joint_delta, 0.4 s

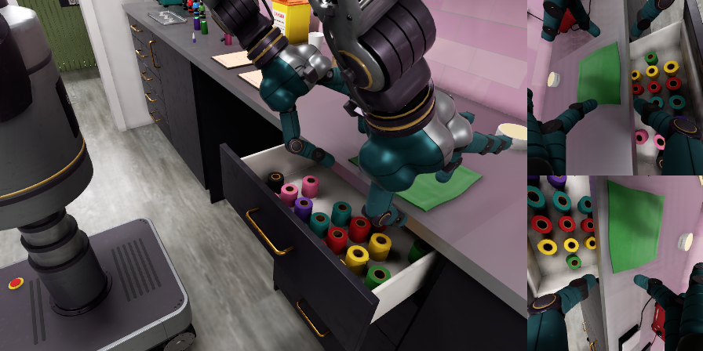R joints 61 38 16 99 35 8 -89, 661 -695 256, 56 -1 -83, 83 -2 56, 84, tips 0 -58 232, 37 161 210, 0 54 234, -37 153 217. L joints -72 84 -41 93 -42 -27 102, 665 -489 259, 47 -53 -71, -83 2 -56, 80, tips 0 56 232, 37 -165 206, 0 -52 235, -37 -165 206. Torso joints 214. Camera 180 -921 639, 43 67 -61, 85 -53 1

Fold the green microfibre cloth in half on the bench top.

R524539541502494456482499t500501500i500505494m500500500r500508493 L511549502454537500491499t500499500i500500500m500500500r500500500
